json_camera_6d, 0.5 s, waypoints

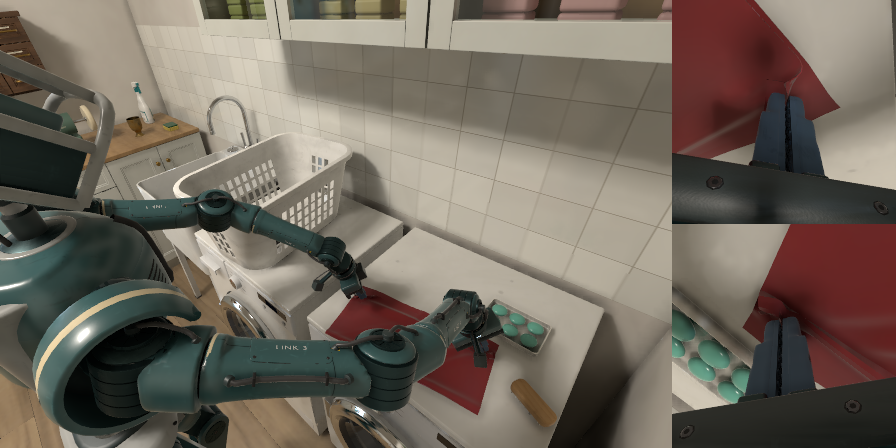R 354 297 815, 46 63 62, -87 46 18, 1. L 75 203 978, 41 64 65, -16 -65 74, 2. Camera 1614, -7 -81 -58
{"right": {"position": [0.354, 0.297, 0.815], "rotation": [0.169, 0.627, -0.760, -0.869, 0.458, 0.185], "gripper": 0.001}, "left": {"position": [0.075, 0.203, 0.978], "rotation": [-0.898, 0.405, 0.169, -0.155, -0.653, 0.741], "gripper": 0.002}}

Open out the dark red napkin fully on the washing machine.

{"right": {"position": [0.362, 0.290, 0.824], "rotation": [0.169, 0.632, -0.756, -0.857, 0.474, 0.205], "gripper": 0.000}, "left": {"position": [0.075, 0.202, 0.978], "rotation": [-0.902, 0.401, 0.163, -0.154, -0.649, 0.745], "gripper": 0.005}}
